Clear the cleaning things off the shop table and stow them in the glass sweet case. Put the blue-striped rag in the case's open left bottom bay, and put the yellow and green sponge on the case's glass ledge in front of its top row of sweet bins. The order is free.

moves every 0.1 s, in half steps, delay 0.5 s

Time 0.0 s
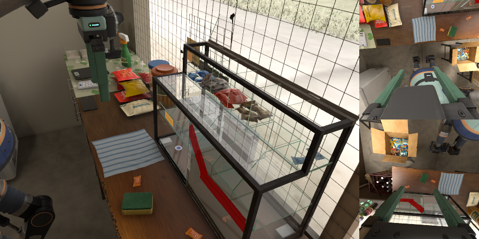C533 R461561371500600499456501590080e407528333 L396538456500600500543500410080e336512477

hold
R499508496503494496500
R496520491508486489500
R492536488518474481500
R486552487526462473500
R484562490529456467500
R481564494531456468500
R481566502531456468500
R480568510533454468500
R479568520533454468500
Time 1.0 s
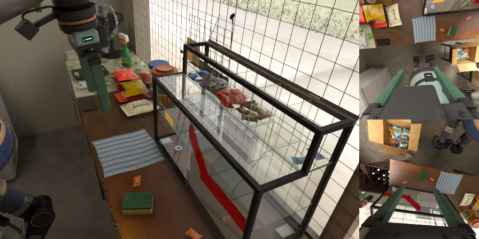C533 R459567370510599510443498582080e404532323 L396538456500600500543500410080e336512477

R482568529531456468500
R482570537530456465500
R482572545530454465500e465642511
R487576554526454465500
R488578565522454462500
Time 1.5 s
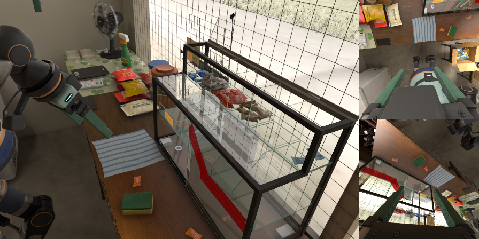C533 R454584370528584547413500550080e398566296 L396538456500600500543500410080e336512477

R490576576514454460500
R491578584505456456500
R492578588497456454500
R494574589489458453500
R497570585484460452500
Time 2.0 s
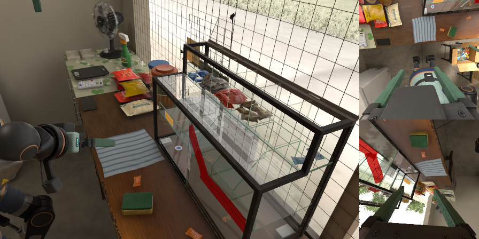C533 R449604383524557579404524512080e391607296 L396538456500600500543500410080e336512477

R497566581477462452500
R498564577471464453500
R501562576467466454500
R503556572466468456500
R504554568464470456500
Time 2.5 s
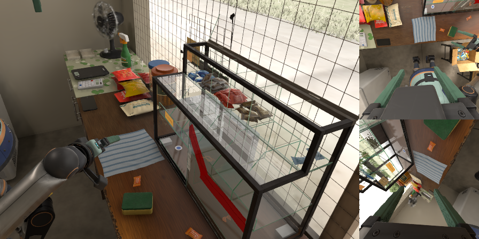C533 R446624407510550586425560474080e394618304 L396538456500600500543500410080e336512477

R505554566462470455500
R505554564460472457500e538510594
R503552562460474457500
R502550560460474457500
R503550556460474457500
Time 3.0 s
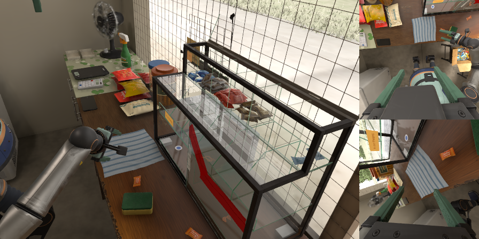C533 R446641429508568573470571437080e409624323 L396538456500600500543500410080e336512477

R504550552460476457500
R502550547462478457500
R502546541463480460500
R502536531472484468500
R501522523481488476500
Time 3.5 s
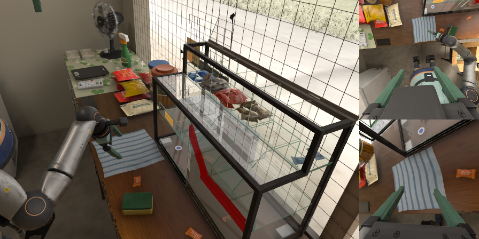C533 R446655447525584548517545412080e419625348 L396538456500600500543500410080e336512477

R501512513489494485500
hold
R500502500500500500500
hold
hold
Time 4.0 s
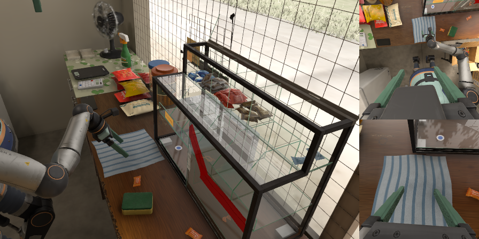C533 R447668458548583527543505410080e420624369 L396538456500600500543500410080e336512477

R500502500
R500506500
R500510500
R498512500
R498512500
R500512500
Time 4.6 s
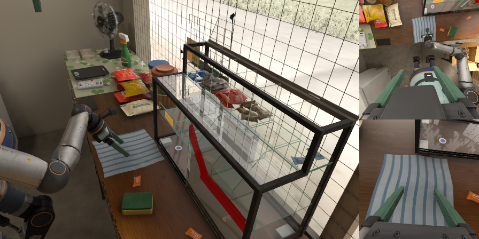C533 R447669459551582526545500411080e420624372 L396538456500600500543500410080e336512477

R500510500
R500510500
R500512500
R500500500
hold
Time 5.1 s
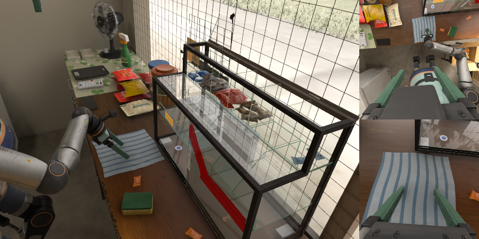C533 R447672459551582526544500410080e419625372 L396538456500600500543500410080e336512477

hold
hold
hold
hold
hold
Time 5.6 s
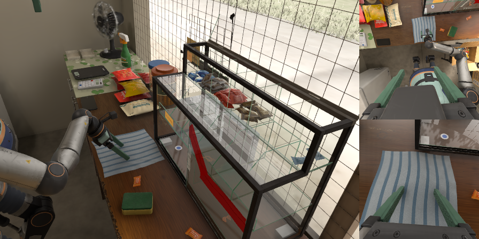C533 R447673459551582526545500410080e419625372 L396538456500600500543500410080e336512477

R500502500
R500504500500500500460
R500504500500500500490
R500504498498500500490
R500504498498500500490
R500504498500500500490
R500504498500500500490
R500502498498500502490
R500502498498500502490
R500504498498500500490
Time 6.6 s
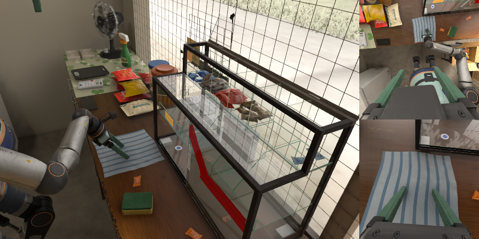C533 R447673459551582526545500411069e419625372 L396538456500600500543500410080e336512477

R500502498500500500490
R500502500500500500490
R502502500500500500490
R500502500498500500490
R500502498498500500490
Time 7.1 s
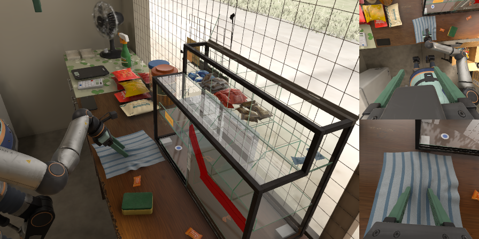C533 R447673459551582526545500411042e419625372 L396538456500600500543500410080e336512477

R500502500500500500490
R500502498500500500494
R500502498500500500495
hold
hold
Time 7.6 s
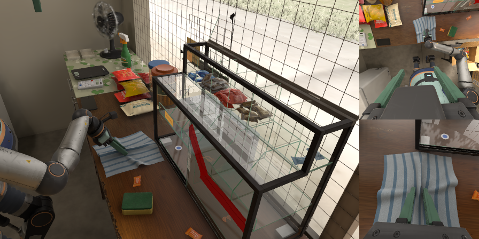C533 R447673459551582526545500411020e419625372 L396538456500600500543500410080e336512477

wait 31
R500498500
R502474502501500496500
R504444503504500491500
R505412503510502482500
R510392502514502474500
R515386497514500470500
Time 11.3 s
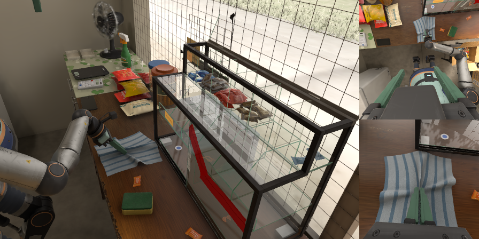C533 R447673459551582526545500411002e419625372 L396538456500600500543500410080e336512477

R520390492515500468500
R523410488512500472500
R523438486509500477500
R516468491
R505490497503500496500
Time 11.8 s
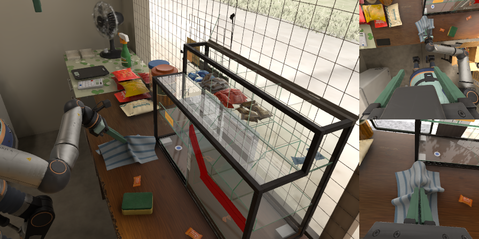C533 R448655459561573531544500410002e422621371 L396538456500600500543500410080e336512477

hold
hold
hold
R527500469507500485500
R553500440514500472500
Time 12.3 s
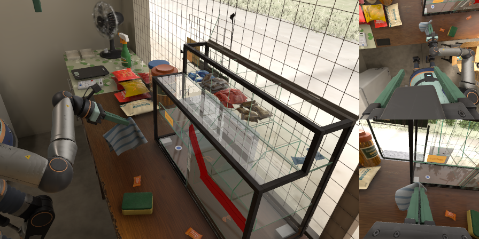C533 R453635456575554537545500411002e426616366 L396538456500600500543500410080e336512477

R564504436515498468500
R568512449514496470500
R576526469512498474500
R582536490510498480500
R589542504510498482500
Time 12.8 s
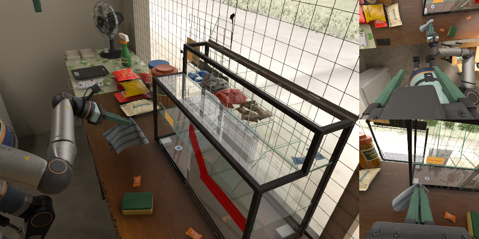C533 R455634454578550539544500410002e426616362 L396538456500600500543500410080e336512477

R592544511507500485500
R589534514504500491500
R589520512503500495500
R590508511
R588502510
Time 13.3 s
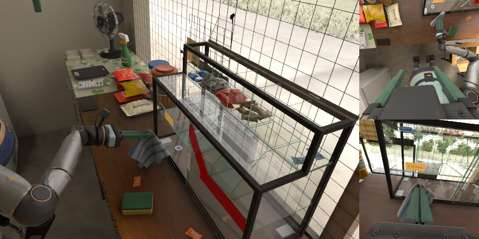C533 R475639443586524545546500411002e423618345 L396538456500600500543500410080e336512477

R590498511
R587498512502500500500
R582500511
R570506508
R549516502
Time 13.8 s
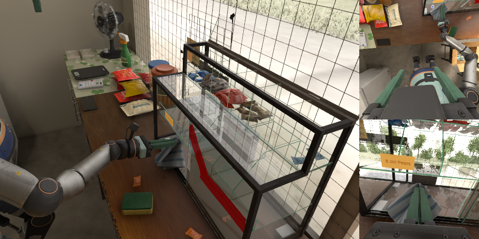C533 R500648446588515546546500411002e424620354 L396538456500600500543500410080e336512477

R527524499500500500540
R510518500500500500540
R502508500500500500537
hold
hold
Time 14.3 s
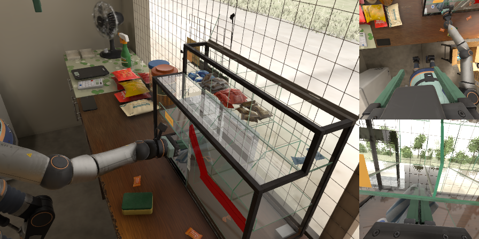C533 R523649449588514546547500412002e425616372 L396538456500600500543500410080e336512477

hold
hold
hold
hold
R490500498502500500500
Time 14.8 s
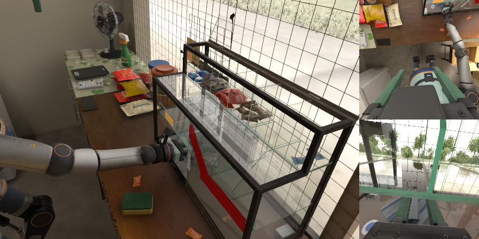C533 R526653449587515546547499412035e423616380 L396538456500600500543500410080e336512477

R477498491
R462496478500502502500
R449492469
R432492461498500502500
R417492456498500502535
R409490457500498500500
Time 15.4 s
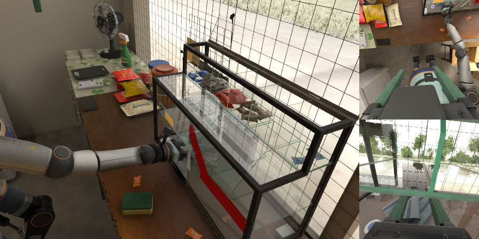C533 R525653448587514546547501412045e423616378 L396538456500600500543500410080e336512477

R409488457500498498500
R423494449500504502500
R435504439500512512500
R449510430498518518500
R456516426495522523500
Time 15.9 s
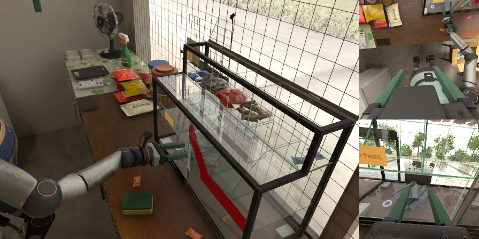C533 R507651438587517546546500411051e423621353 L396538456500600500543500410080e336512477

R459518424494522527500
R458518426494522527500
R459516424492522527500
R458514426492522529500
R460512428492522529500
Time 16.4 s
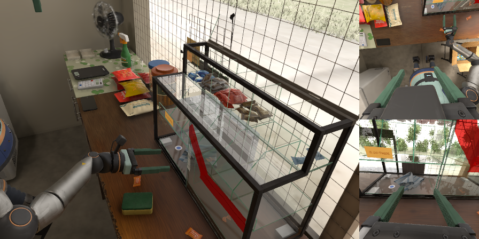C533 R488651421589526537538503407080e418620333 L396538456500600500543500410080e336512477

R461512431492520527500
R469508444494516521500
R478504461495510515500
R488502479496506507500
hold
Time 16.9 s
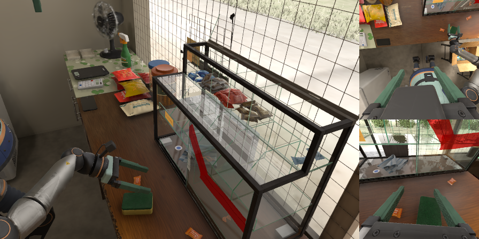C533 R476655401584552517518504402080e415615322 L396538456500600500543500410080e336512477

hold
hold
hold
R510522512500496500500
R518546522500492500500
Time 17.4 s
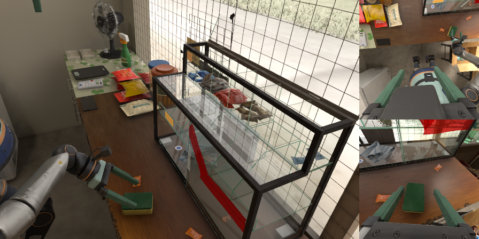C533 R469657390577564506508500400080e414610316 L396538456500600500543500410080e336512477

R511556515
R503552505500498500500
R500538500
R500520500500500500460
R500510500500500500460
R500504500500500500460
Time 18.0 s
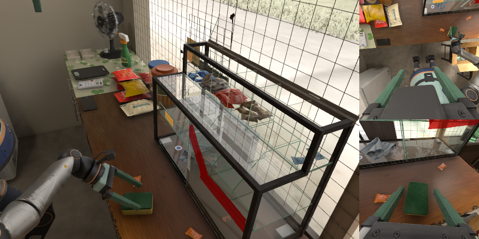C533 R472663393576564508511500401080e414613318 L396538456500600500543500410080e336512477

R500502500500500500468
hold
hold
R500498500
R500482500500500502495
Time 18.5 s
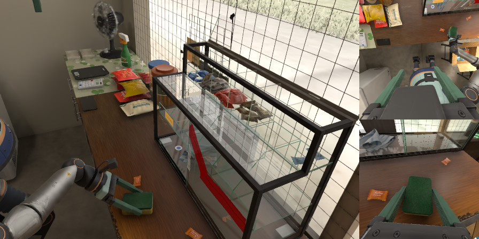C533 R472670393576564509511500401064e413616320 L396538456500600500543500410080e336512477

R500462498
R500442500
R500446502
R500472500
hold
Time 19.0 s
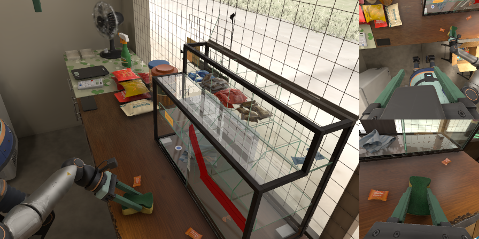C533 R472670393576564509511500401036e413616320 L396538456500600500543500410080e336512477

hold
R500500500
R502494502
R505474507500498500500
R509448514500494502500
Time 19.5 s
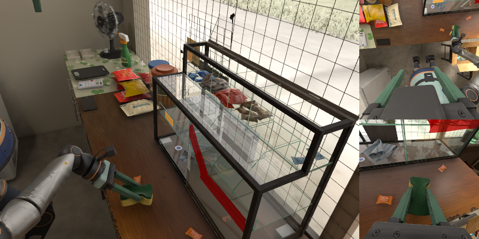C533 R472659393576564508511500401036e415612318 L396538456500600500543500410080e336512477

R512424519498492502500
R516408524498490500500
R515402528498490500500
R515402526498490502500
R515400526500488500500
R517402524500488500500
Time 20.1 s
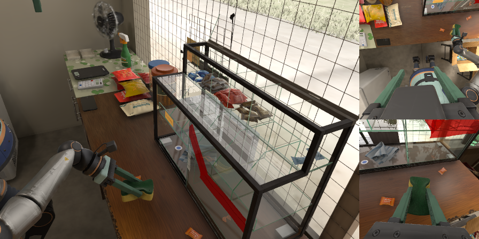C533 R473653395575565510513500401036e416610318 L396538456500600500543500410080e336512477

R519402524500488500500
R519402526502488498500
R523406527502488498500
R528406530502488500500
R536410532502488500500
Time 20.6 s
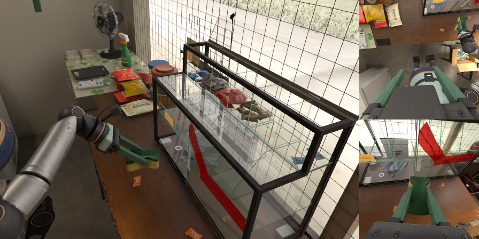C533 R477627401574565516523498403036e422602322 L396538456500600500543500410080e336512477

R546418536502488498500
R559430541504490499500
R568444545504492499500
R576462548502492500500
R584480550500494500500
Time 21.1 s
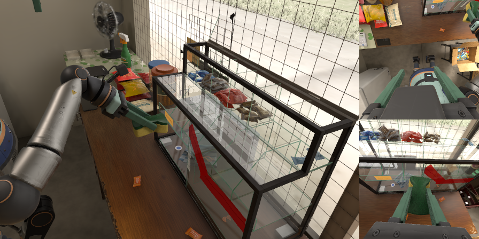C533 R483600409572564525534499406036e429593330 L396538456500600500543500410080e336512477

R584502548500496500500
R578522545
R561540533498498498500
R539548518
R523548509
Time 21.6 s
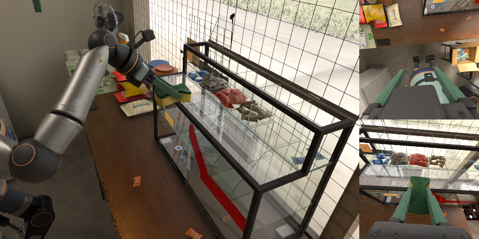C533 R500583420569564533542501409036e434583346 L396538456500600500543500410080e336512477

R511538504500502500540
R504522501500502500540
R502510500500500500534
hold
R500502500
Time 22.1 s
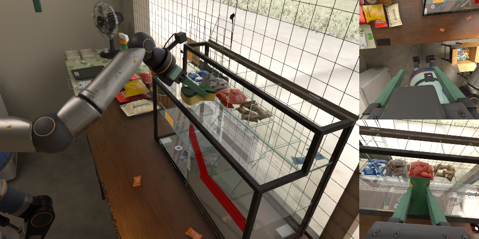C533 R518589431568565534545500411036e435581361 L396538456500600500543500410080e336512477

hold
hold
R485480493
R470462486
R459454479
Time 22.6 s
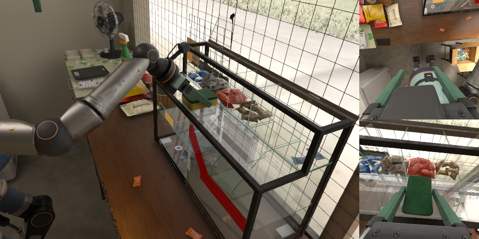C533 R520594431568565534545500411076e435584362 L396538456500600500543500410080e336512477

R452456476
R441458471
R429460467
R422462461
R424464462
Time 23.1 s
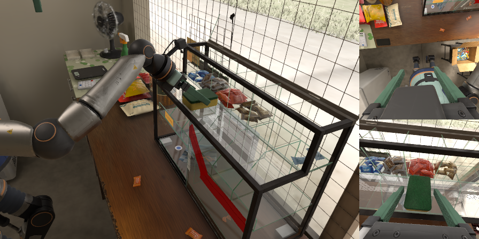C533 R516590430568564534545500411080e435583359 L396538456500600500543500410080e336512477

R452480478
R483494492
hold
hold
hold
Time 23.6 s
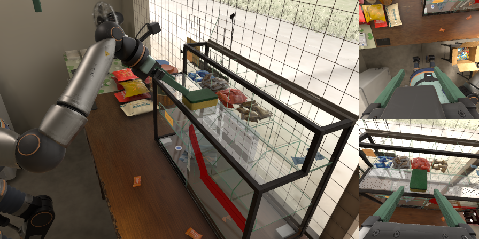C533 R499579421569564534545500410080e434582347 L396538456500600500543500410080e336512477

hold
hold
hold
hold
hold
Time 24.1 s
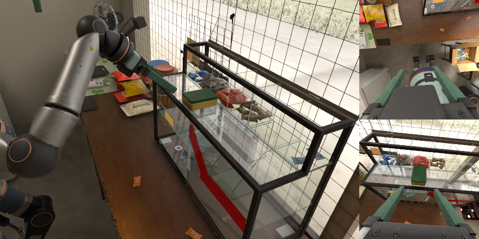C533 R493576418568565534545500411080e434581344 L396538456500600500543500410080e336512477

hold
hold
hold
hold
hold
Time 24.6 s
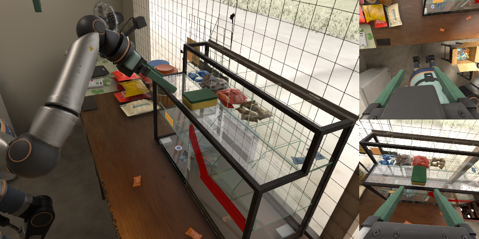C533 R493576418568565534545500411080e434581344 L396538456500600500543500410080e336512477

hold
hold
hold
hold
hold
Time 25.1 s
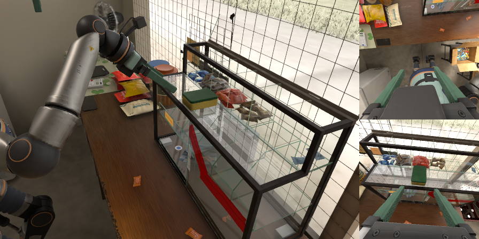C533 R493576418568565534545500411080e434581344 L396538456500600500543500410080e336512477

done
